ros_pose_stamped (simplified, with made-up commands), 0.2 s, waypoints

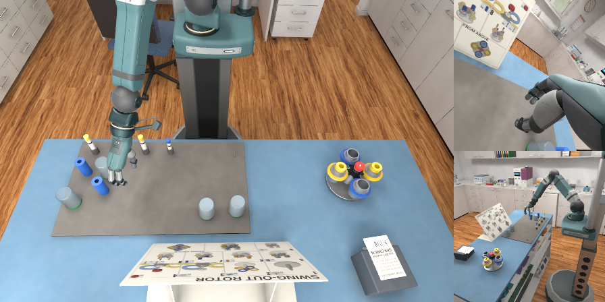R 625 -212 130, 0 1 -100, 92 -38 0, 44, tips 15 17 124, 21 77 126, 5 76 125. Base. Camera 1039 51 862, -56 5 -83, 2 100 4
pose: {position: {x: 0.6250, y: -0.2120, z: 0.1302}, orientation: {x: -0.832, y: -0.555, z: -0.003, w: 0.002}}
gripper: {position: 0.0441}
thumb: {thumb_x: 0.0152, thumb_y: 0.0172, thumb_z: 0.1244}
index: {index_x: 0.0213, index_y: 0.0766, index_z: 0.1257}
middle: {middle_x: 0.0045, middle_y: 0.0759, middle_z: 0.1250}
base: {forward: 0.0000, left: 0.0000, turn_left: 0.000}

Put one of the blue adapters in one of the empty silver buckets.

pose: {position: {x: 0.6272, y: -0.2696, z: 0.1244}, orientation: {x: -0.853, y: -0.523, z: 0.000, w: -0.002}}
thumb: {thumb_x: 0.0150, thumb_y: 0.0172, thumb_z: 0.1244}
